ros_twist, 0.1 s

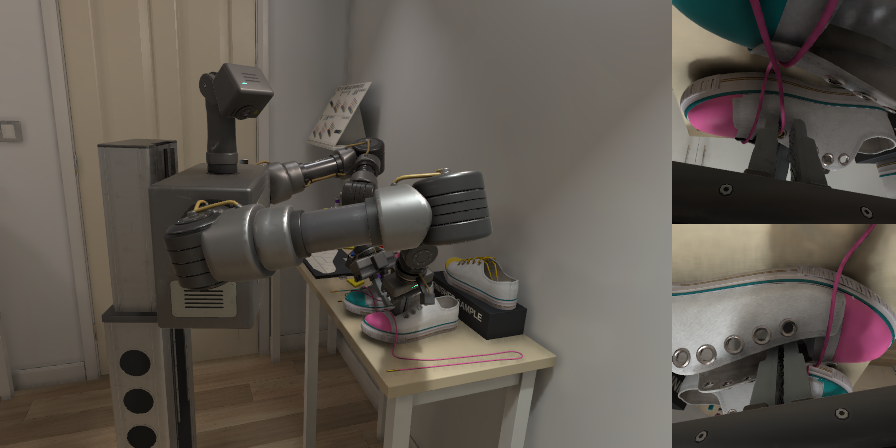R 459 19 63, 0 43 -90, -88 -43 -21, 3. L 440 57 68, 40 -47 -78, 89 42 20, 12. Base. Camera 228 -906 507, 7 97 -25, 100 -6 4

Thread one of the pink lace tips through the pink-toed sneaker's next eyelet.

right_twist: {linear: {x: 0.005, y: -0.009, z: -0.028}, angular: {x: -0.44, y: 0.09, z: -0.35}}
right_gripper: {position: 0.006}
left_twist: {linear: {x: -0.020, y: 0.086, z: 0.116}, angular: {x: 0.00, y: 0.00, z: 0.00}}
left_gripper: {position: 0.012}
cmd_vel: {linear: {x: 0.000, y: 0.000}, angular: {z: 0.00}}
